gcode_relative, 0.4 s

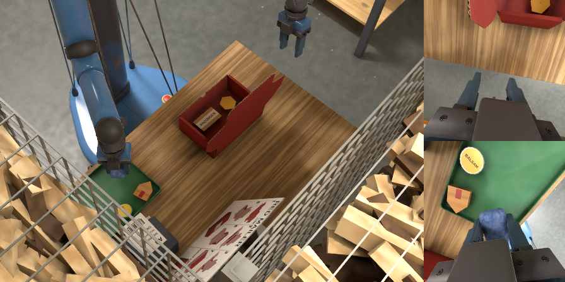R 426 -395 864, 0 0 -100, -74 -67 0, 45. L 560 242 970, 20 -18 -96, -98 3 -21, 50. Base. Camera 1129 -846 2503, -30 38 -87, 74 67 4

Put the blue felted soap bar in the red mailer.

T1 G91 G1 X31.6 Y72.4 Z15.0 A-0.2 B0.3 C10.5 S33.9
